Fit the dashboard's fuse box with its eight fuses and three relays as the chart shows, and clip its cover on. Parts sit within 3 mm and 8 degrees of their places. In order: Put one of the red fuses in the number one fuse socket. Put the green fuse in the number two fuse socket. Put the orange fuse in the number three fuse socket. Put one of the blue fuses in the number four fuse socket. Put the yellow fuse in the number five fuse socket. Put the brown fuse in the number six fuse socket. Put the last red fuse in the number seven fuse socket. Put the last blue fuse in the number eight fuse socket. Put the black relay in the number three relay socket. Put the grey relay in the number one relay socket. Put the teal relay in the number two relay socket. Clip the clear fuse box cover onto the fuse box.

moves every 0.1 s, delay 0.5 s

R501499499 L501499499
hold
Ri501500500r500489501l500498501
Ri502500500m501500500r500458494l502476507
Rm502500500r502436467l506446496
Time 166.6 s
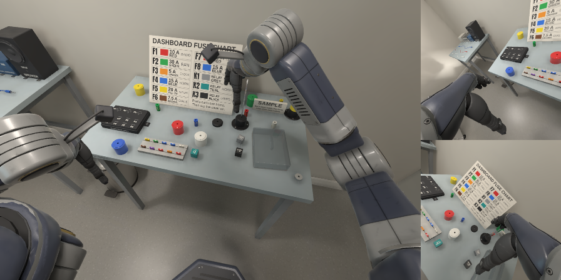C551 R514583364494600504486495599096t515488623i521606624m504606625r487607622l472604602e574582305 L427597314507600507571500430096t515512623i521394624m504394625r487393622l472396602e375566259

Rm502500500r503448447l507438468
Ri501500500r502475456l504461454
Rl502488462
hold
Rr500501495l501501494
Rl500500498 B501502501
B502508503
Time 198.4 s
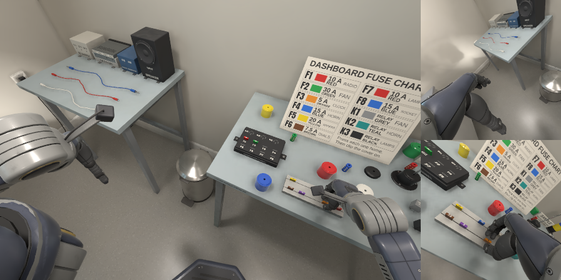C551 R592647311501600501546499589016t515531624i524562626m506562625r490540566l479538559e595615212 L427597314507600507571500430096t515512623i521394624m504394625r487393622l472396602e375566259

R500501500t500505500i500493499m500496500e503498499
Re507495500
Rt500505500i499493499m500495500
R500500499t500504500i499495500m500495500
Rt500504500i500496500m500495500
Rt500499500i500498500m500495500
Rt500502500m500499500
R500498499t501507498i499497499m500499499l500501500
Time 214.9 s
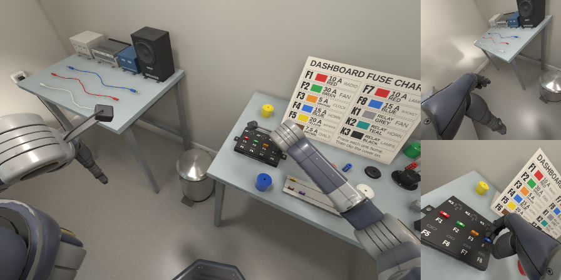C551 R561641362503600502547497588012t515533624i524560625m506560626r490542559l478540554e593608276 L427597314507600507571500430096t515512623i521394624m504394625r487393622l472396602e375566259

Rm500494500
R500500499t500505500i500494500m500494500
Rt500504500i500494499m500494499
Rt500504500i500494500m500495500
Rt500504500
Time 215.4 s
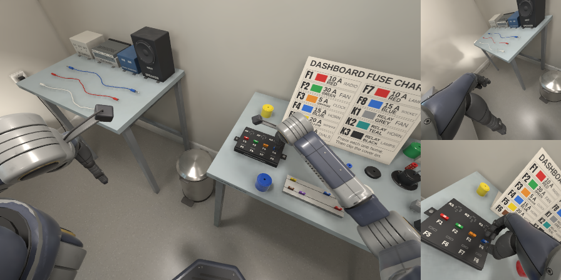C551 R561639362500600500546500589011t515534624i524560626m506560626r490540564l478539558e594608276 L427597314507600507571500430096t515512623i521394624m504394625r487393622l472396602e375566259

Rt500501500i499499500m500499500
R500500499t501507498i499496498m500496498r500500499l500500499
R500501499t501512496i498494498m499494497r500500497l500500497
R501504499t502518493i498491496m499491495
R501506499t501509497i499496498m499496498r500500497l501501497
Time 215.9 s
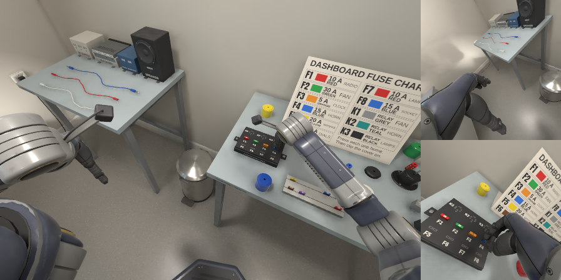C551 R561640362500600500546500589000t515540624i524551626m506551626r490541566l479539560e593608276 L427597314507600507571500430096t515512623i521394624m504394625r487393622l472396602e375566259

R500509498t500503499i499499499m500499499r500500497l501501498e500500498
R499513497t501505498i499498499m500499499l500500498
R499513497t501512496i498494498m500496498r500500497l500500498
Rt502516494i498492497m500493498r500500497l500500498
Rt502514495i498493498m500495499l500501498
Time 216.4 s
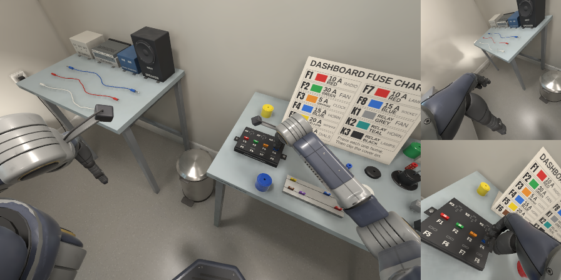C551 R561641362500600500546499589000t515543624i524549625m506549624r490540563l479540557e593609275 L427597314507600507571500430096t515512623i521394624m504394625r487393622l472396602e375566259

Rt502515494i498493497m499495498r499501498l500501498
R499509497m499495498
R500498495t501509496i499500499m500500499r500500501l500500501
R502486491t500497499i499506500m501508501r500498503
R508479478t500488501i498506499m500513501r500499506l501498505
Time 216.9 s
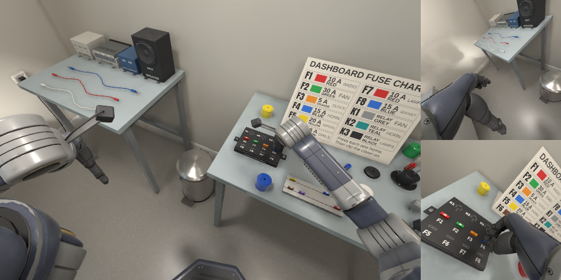C551 R562642363501600502546498589000t515543624i524549625m506548623r491540559l479540553e594609276 L427597314507600507571500430096t515512623i521394624m504394625r487393622l472396602e375567260

R512479463t499487501i500509500r500500505l500499503e513505476
R515489453i500509500e513511464
R517499450501499499500i501506501r500500502l500500502e508516454
R515510456r500500502e501518451
R512517465e495516455
